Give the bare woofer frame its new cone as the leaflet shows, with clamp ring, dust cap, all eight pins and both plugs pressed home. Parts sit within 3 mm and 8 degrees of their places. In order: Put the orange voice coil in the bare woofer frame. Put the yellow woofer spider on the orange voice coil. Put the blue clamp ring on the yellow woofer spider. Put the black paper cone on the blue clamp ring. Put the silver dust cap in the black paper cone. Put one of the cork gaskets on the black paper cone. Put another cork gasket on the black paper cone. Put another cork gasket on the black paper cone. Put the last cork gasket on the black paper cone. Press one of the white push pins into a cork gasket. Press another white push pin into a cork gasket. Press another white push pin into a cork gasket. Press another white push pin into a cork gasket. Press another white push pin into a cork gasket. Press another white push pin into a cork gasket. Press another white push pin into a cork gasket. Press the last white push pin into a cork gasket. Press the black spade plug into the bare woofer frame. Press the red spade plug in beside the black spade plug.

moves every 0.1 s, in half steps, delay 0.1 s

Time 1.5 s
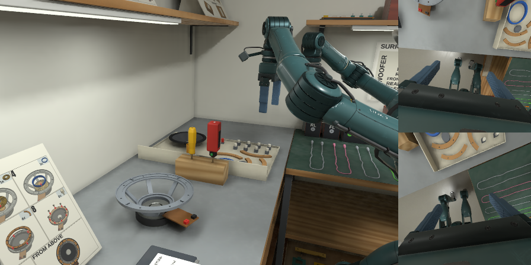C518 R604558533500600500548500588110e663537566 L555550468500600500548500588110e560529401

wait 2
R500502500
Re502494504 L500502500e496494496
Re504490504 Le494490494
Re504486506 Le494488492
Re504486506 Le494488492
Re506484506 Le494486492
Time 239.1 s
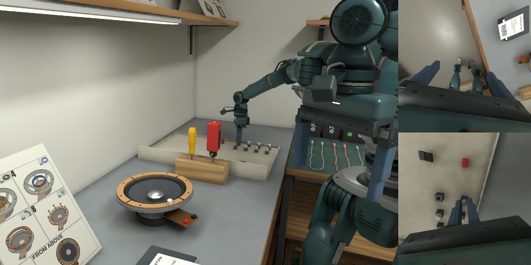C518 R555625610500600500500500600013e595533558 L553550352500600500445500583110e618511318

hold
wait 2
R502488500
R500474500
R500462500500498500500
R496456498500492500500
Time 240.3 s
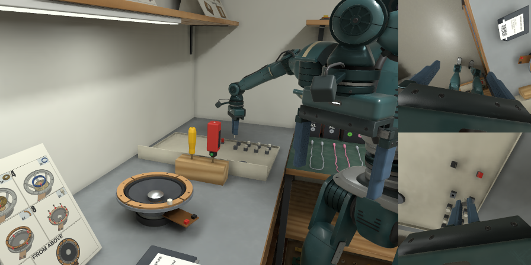C518 R547614603501600501477499597013e597524559 L553550352500600500445500583110e618511318

R437486445500466498500
R435482442500476500500
R432478436500486500500
R428472434
R424470436498496500500
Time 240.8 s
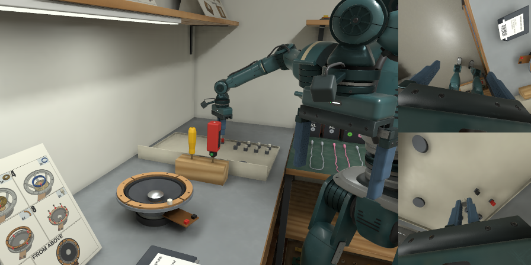C518 R529608586502600502455499589013e590519559 L553550352500600500445500583110e618511318

R424470438498494500500
R424470438
R426470438500496500500
R426470436500494502500
R428474432
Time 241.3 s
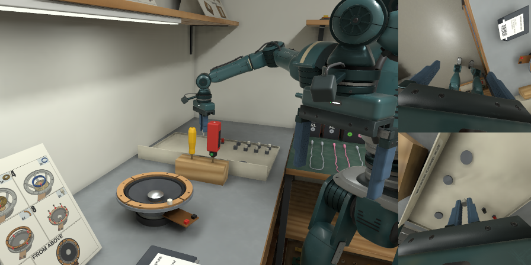C518 R508600569502600501451500587013e577517557 L553550352500600500445500583110e618511318

R430478428500496500500
R434484426502494500500
R436488421502494500500
R441492415500490502500
R447498409500484502500
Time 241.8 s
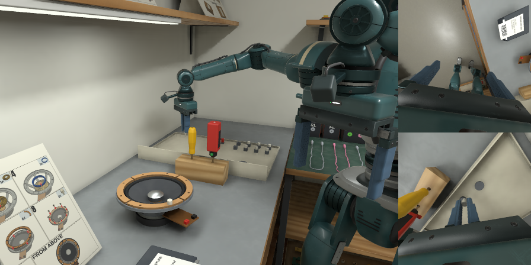C518 R489595548501600502447499585013e563519554 L553550352500600500445500583110e618511318

R455498404500476502500
R461498404500472502500
R465500404500472502500
R467502404500474500500
R469502406500482500500
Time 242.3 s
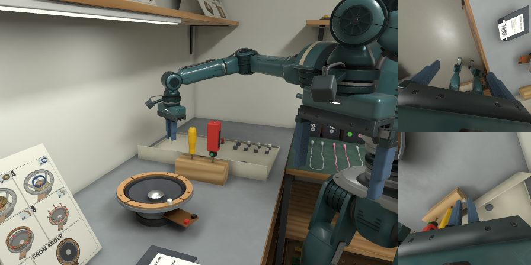C518 R478595522499600503428498570013e549524547 L553550352500600500445500583110e618511318

R471502405500492502500
R477502401
R480500397
R482500397
R484500397
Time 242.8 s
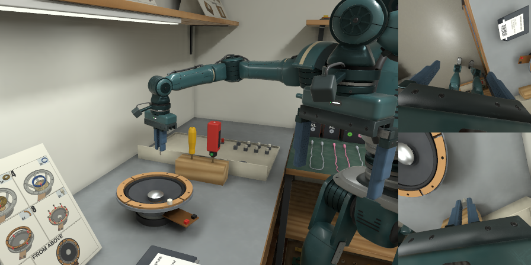C518 R471595494498600503424497565013e535529536 L553550352500600500445500583110e618511318

R484500397e453512441
R486500399
R488500396
R492500396500498500500
R494502396
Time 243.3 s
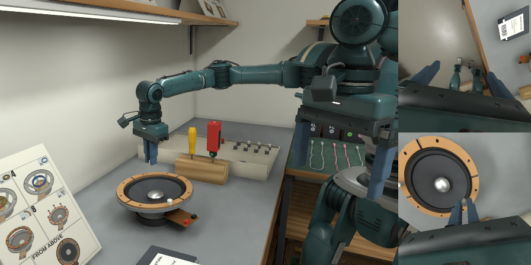C518 R468595466499600503424497565013e522533519 L553550352500600500445500583110e618511318

R494502396
R494502396500500502500e474502419
R496500398
R497502406
R496506420
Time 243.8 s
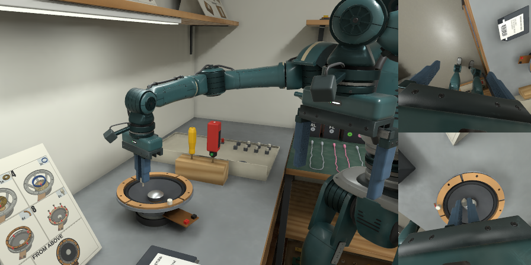C518 R466595437498600503424497565013e514535497 L553550352500600500445500583110e618511318

R497516448
R501524474
R499522490
R498514498
hold
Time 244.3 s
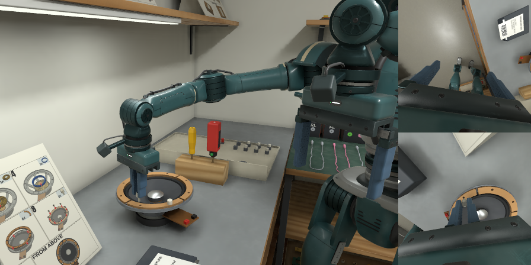C518 R466600427498600503424496565012e513538484 L553550352500600500445500583110e618511318

hold
hold
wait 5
R502502500502500500500
R502504500
R504506500
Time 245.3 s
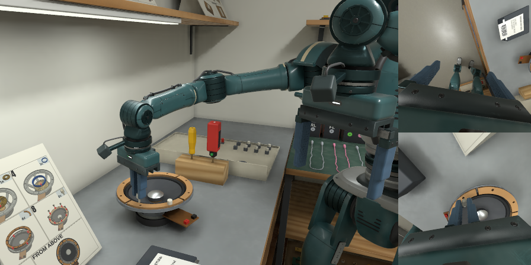C518 R466601427498600504424496565012e513538484 L553550352500600500445500583110e618511318

R504508500
hold
hold
R500500500
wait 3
R500502500
R500504500
